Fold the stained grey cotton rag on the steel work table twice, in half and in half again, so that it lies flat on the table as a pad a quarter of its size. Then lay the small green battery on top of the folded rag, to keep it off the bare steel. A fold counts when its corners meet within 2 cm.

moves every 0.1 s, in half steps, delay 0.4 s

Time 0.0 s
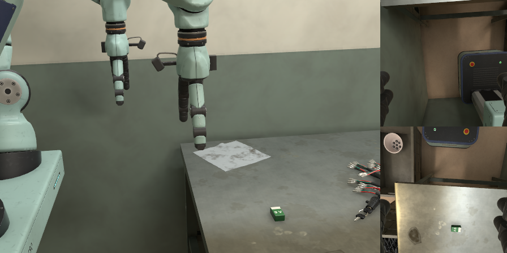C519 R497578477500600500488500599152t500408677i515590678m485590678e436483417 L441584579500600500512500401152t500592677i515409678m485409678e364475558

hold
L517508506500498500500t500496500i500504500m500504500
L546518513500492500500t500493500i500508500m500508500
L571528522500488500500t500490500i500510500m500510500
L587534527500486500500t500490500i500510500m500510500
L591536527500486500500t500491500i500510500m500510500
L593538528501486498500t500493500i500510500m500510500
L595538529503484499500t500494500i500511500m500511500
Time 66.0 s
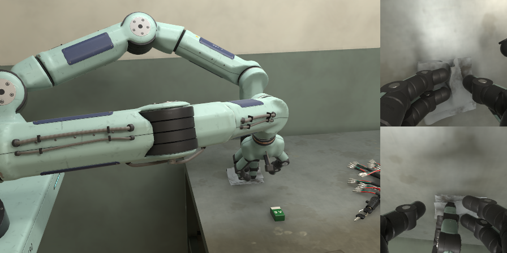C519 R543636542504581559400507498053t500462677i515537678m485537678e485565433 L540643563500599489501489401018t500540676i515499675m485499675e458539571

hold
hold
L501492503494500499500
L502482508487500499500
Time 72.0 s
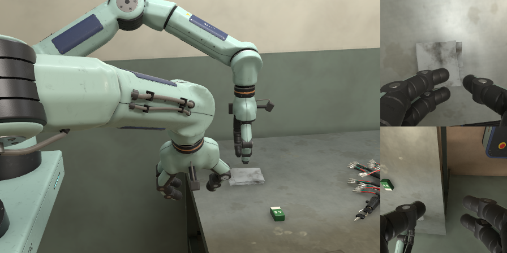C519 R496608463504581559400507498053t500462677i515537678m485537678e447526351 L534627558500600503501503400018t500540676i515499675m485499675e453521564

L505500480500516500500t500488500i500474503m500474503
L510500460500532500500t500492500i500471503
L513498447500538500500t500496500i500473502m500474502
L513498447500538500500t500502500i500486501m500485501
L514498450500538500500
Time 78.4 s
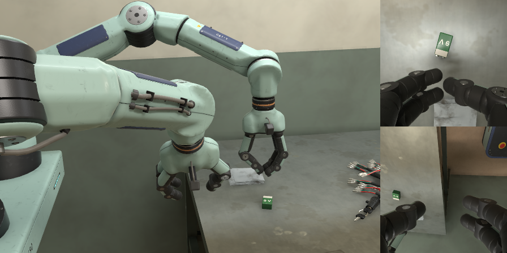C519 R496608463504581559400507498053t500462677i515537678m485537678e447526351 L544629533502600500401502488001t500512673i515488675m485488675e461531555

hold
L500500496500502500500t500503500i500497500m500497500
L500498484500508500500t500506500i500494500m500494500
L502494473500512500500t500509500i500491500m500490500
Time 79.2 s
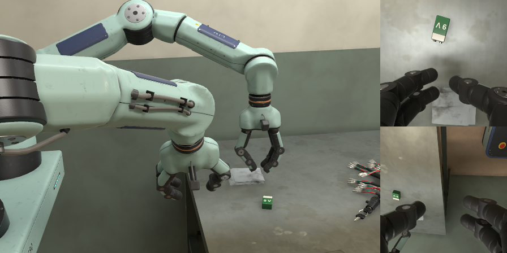C519 R496608463504581559400507498053t500462677i515537678m485537678e447526351 L543629537502600500401502490017t500521676i515481678m485481678e460530558

L504492465500518500500
L504494465501518498500
L503496467501516498500
L502494466500516500500
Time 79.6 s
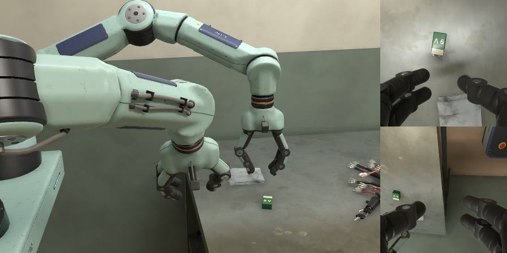C519 R496608463504581559400507498053t500462677i515537678m485537678e447526351 L543628530502600500400502502041t500533676i515469678m485469678e461530554

L503494472498514499500
L502496478498512499500
L501498487
hold
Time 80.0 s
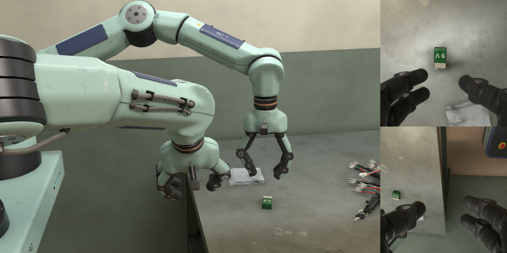C519 R496608463504581559400507498053t500462677i515537678m485537678e447526351 L544627522503600500401503514044t500534677i515467678m485467678e462530550

hold
hold
L500520500
L501542498500498500500
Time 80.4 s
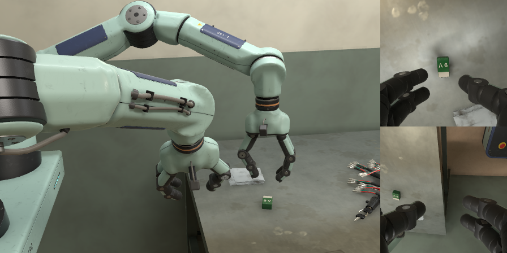C519 R496608463504581559400507498053t500462677i515537678m485537678e447526351 L545626517503600499403503523044t500534677i515467678m485467678e463531547

L503558499
L503560499500498500500
L500554500500498500500e511534504
L500548500
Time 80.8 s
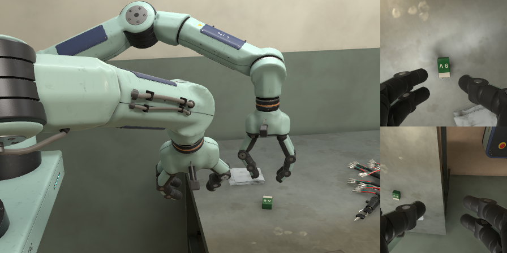C519 R496608463504581559400507498053t500462677i515537678m485537678e447526351 L545627517503600499403503522044t500534677i515467678m485467678e463531547

L501538503
L500528500
L498514499
hold
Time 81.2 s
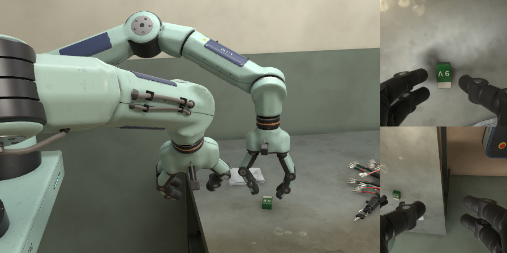C519 R496608463504581559400507498053t500462677i515537678m485537678e447526351 L545639517502600499402502521044t500534677i515467678m485467678e466538547

hold
hold
Lt500497500i500504500m500504500
Lt500494500i500507500m500507500
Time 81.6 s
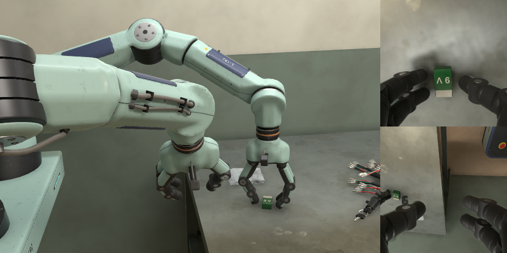C519 R496608463504581559400507498053t500462677i515537678m485537678e447526351 L545645517502600499402502521044t500534676i515467678m485467678e467542547

Lt500490500i500510500m500510500
Lt500489500i500511500m500511500
Lt500496500i500503500m500503500
Lt500497499i500503499m500504499
Lt500493497i500506497m500507497
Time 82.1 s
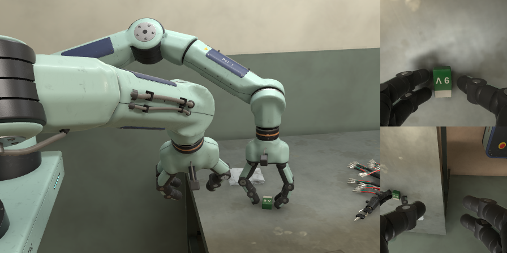C519 R496608463504581559400507498053t500462677i515537678m485537678e447526351 L545645517502600499402502521036t500530676i515472678m485472678e467542547

Lt500487495i500511496m500511496
L502492501
L502476501
L500454500
L498438503
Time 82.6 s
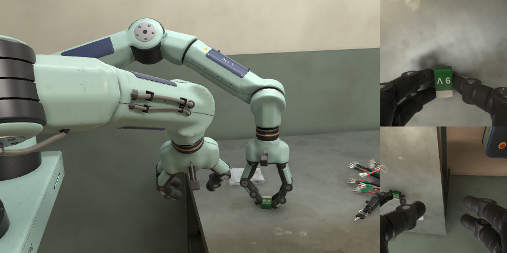C519 R496608463504581559400507498053t500462677i515537678m485537678e447526351 L545645517502600499402502521022t500524676i515478677m485479678e467542547

L496436523
L493446554
L487464581
L485484594
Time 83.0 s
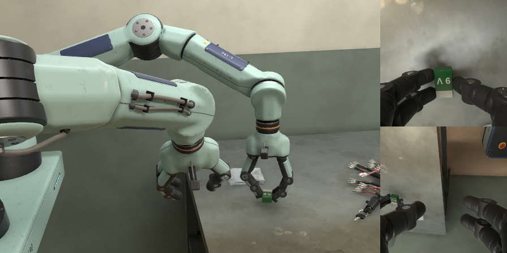C519 R496608463504581559400507498053t500462677i515537678m485537678e447526351 L545639517503600499402503521022t500523676i515479677m485479678e466539548

L485496598e477492561
L484500600e477496561
L484504596e480498553
L486508585e483502544
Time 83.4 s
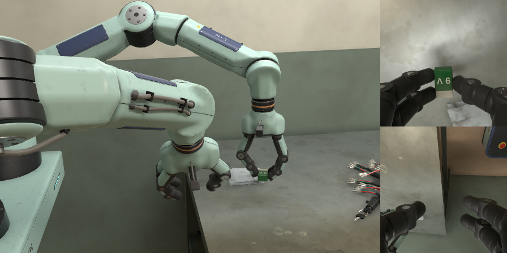C519 R496608463504581559400507498053t500462677i515537678m485537678e447526351 L543629530503600499402503521021t500523676i515479677m485479678e462531553

L490512571
L492518556
L494516536
L498508515
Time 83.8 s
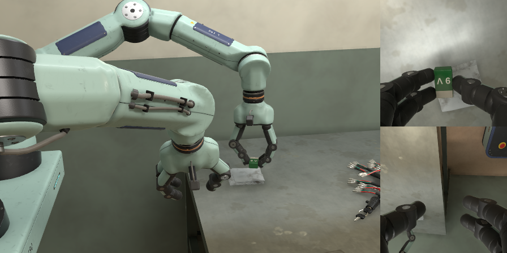C519 R496608463504581559400507498053t500462677i515537678m485537678e447526351 L540630550503600499402503521021t500523676i515479677m485479678e456530566

hold
L498500499
hold
L500502500
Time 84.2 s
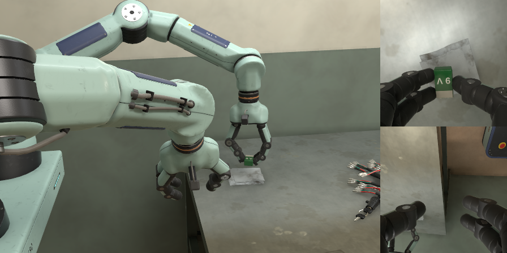C519 R496608463504581559400507498053t500462677i515537678m485537678e447526351 L538633560503600499402503521021t500523676i515479677m485479678e454531572

L500518500
L500534500
L500542500
L500540500
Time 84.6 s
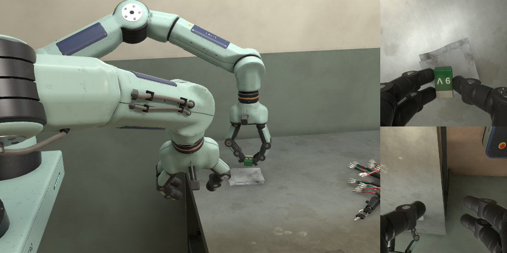C519 R496608463504581559400507498053t500462677i515537678m485537678e447526351 L538633560503600499402503521021t500523676i515479677m485479678e454531572

L500534500
L500524500
L500512500
hold
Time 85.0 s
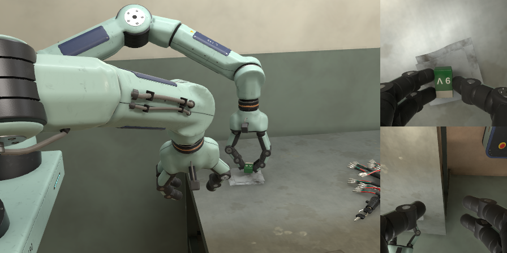C519 R496608463504581559400507498053t500462677i515537678m485537678e447526351 L538640560502600499402502521021t500523676i515479677m485479678e455534572

hold
L500500500
Lt500493497i500505498m500505498
Lt500501500i500497500m500498500
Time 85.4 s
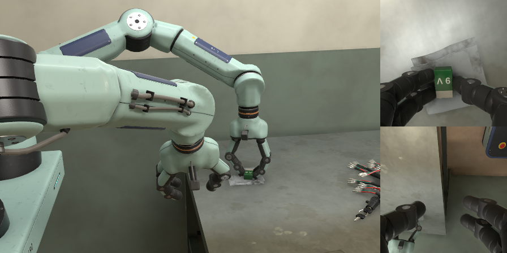C519 R496608463504581559400507498053t500462677i515537678m485537678e447526351 L538644560502600499402503521021t500523676i515479677m485479678e457537572

Lt500507501i500492501m500492501
Lt500508501i500492501m500492501
Lt500507501m500493500
Lt500503500m500497500
Lt500501500i500499500
L500498500
L500486500
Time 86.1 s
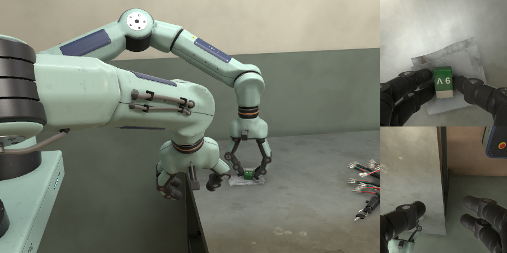C519 R496608463504581559400507498053t500462677i515537678m485537678e447526351 L538644560503600499402503521033t500528676i515473678m485473678e457537572

L500472500
L498458499
L497450498
L499436495
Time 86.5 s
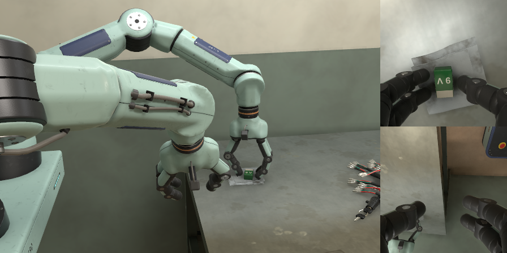C519 R496608463504581559400507498053t500462677i515537678m485537678e447526351 L538644560502600499402503521038t500531676i515470678m485470678e457537572

L497428486e485464493
L496420479e484462492
L494418475
L494424475
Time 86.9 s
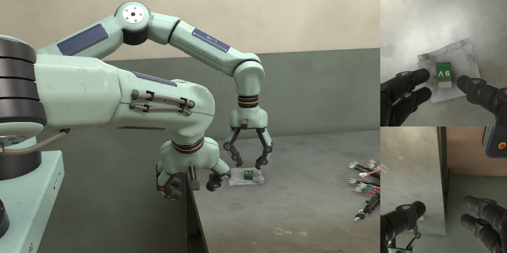C519 R496608463504581559400507498053t500462677i515537678m485537678e447526351 L538635560503600499402503521038t500531676i515470678m485470678e455532572

L495434478
L495446481
L497458486
L498476492
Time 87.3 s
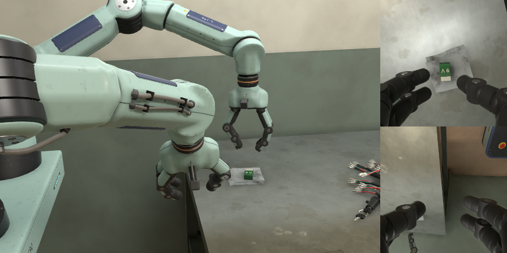C519 R496608463504581559400507498053t500462677i515537678m485537678e447526351 L537618556503600499402503521038t500531676i515470678m485470678e451524570

hold
hold
hold
hold
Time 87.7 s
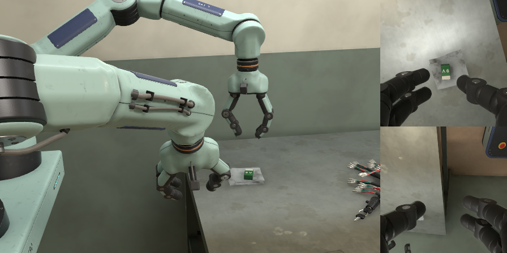C519 R496608463504581559400507498053t500462677i515537678m485537678e447526351 L536607552503600499402503521038t500531676i515470678m485470678e449518567

hold
hold
hold
hold
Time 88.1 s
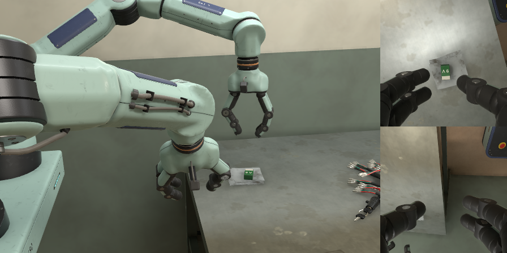C519 R496608463504581559400507498053t500462677i515537678m485537678e447526351 L536607552503600499402503521038t500531676i515470678m485470678e449517566

hold
hold
hold
hold
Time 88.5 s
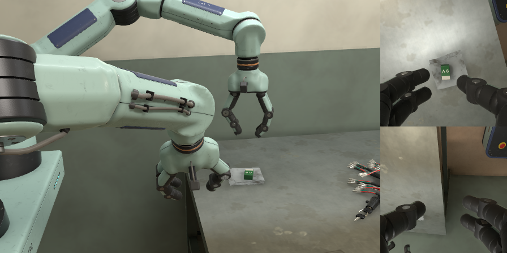C519 R496608463504581559400507498053t500462677i515537678m485537678e447526351 L536607552503600499402503521038t500531676i515470678m485470678e449517566

hold
hold
hold
hold
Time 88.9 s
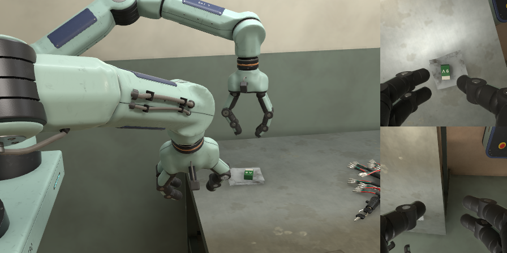C519 R496608463504581559400507498053t500462677i515537678m485537678e447526351 L536607552503600499402503521038t500531676i515470678m485470678e449517566

done
